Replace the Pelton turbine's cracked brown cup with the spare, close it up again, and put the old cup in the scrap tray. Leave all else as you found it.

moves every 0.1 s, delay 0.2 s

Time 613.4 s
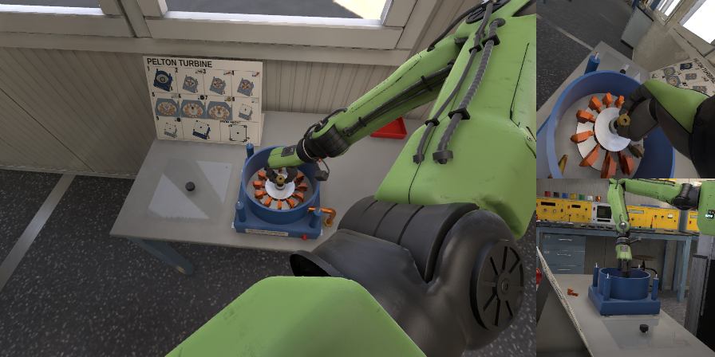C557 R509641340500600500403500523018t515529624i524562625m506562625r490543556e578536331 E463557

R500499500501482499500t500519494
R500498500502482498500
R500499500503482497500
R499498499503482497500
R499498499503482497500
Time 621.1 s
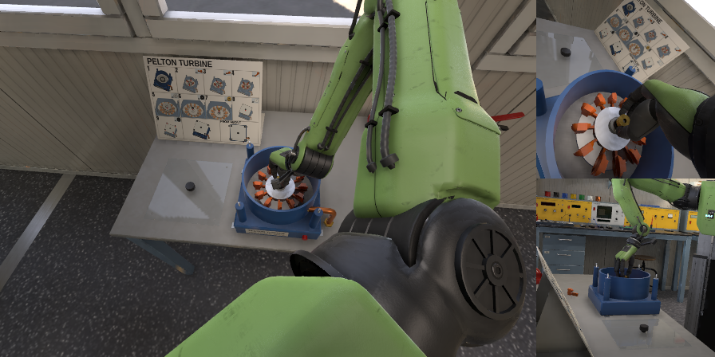C557 R509641341504600497458504591021t515527625i524562626m506562626r490540566e548528342 E463557

R500499500496486500500t502522493i498491497m500491496
R500499500497485501500i498490497r500500497
R500499500497485502500t500521493r500500497
R500498500498485504500
R501498500500484505500r500500497
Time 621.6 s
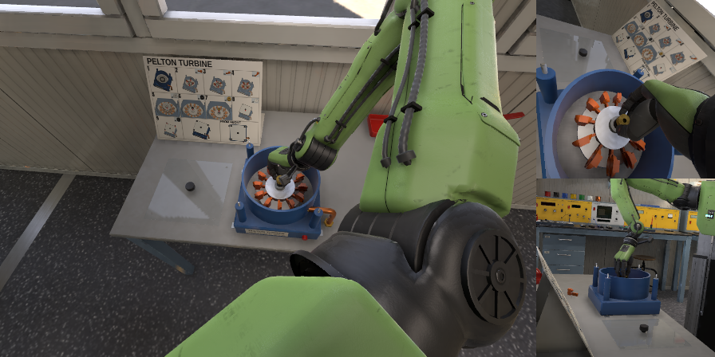C557 R509641340506600492441509580017t517530624i524562625m506562625r490540563e559528339 E463557

R501499500502483505500
R500499499504483504500
R499499499505483502500t499520493m499490496r500501498
R499500499505482501500
R499500499504482500500
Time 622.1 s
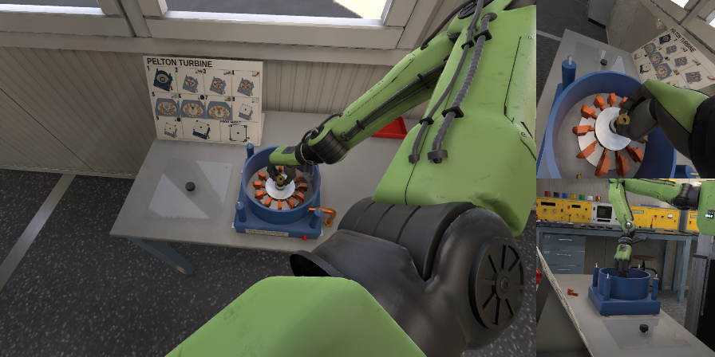C557 R509641340500600496418502557017t517530624i524563626m506562625r490540558e580537330 E463557

R499501500503482499500r500501499
R499501501501481500500
R499501501498481501500
R500500501498482501500
R500500500499482500500
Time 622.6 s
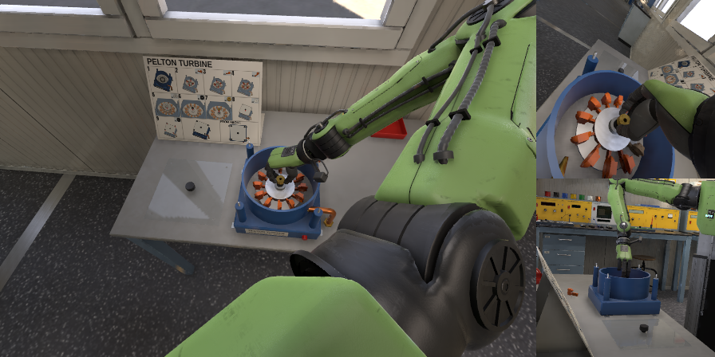C557 R509641340500600501404500526017t516530624i523562625m505561625r490542556e579536331 E463557

R500499500501482499500
R500499500502481498500
R500499499503481497500
R499499499503482497500
R499498500503482497500
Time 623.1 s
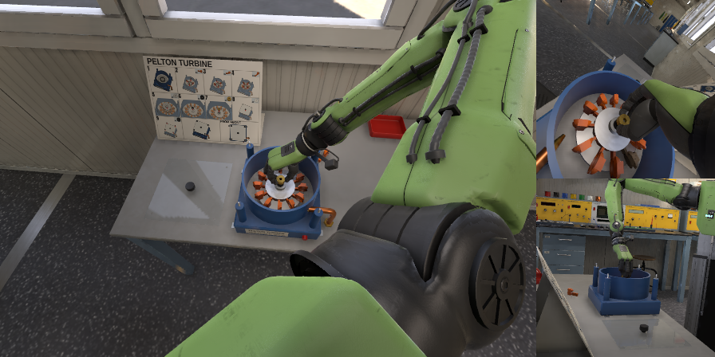C557 R509641339501600501400501496017t516530624i524562625m505562625r490542556e573532333 E463557

R499498500503483498500
R499498500502483498500
R499498500501483497500t499519493r500501499
R499498499501483497500
R498498500501484498500
